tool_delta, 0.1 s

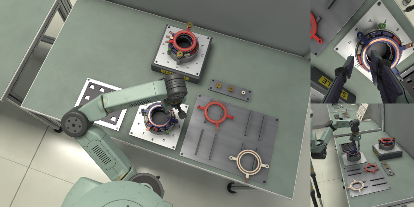R 64 1055 327, 0 100 0, -90 0 -44, 34. Base. Camera 1193, 0 95 31, 100 0 0

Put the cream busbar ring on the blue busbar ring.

R540469483500500498500 B500500500
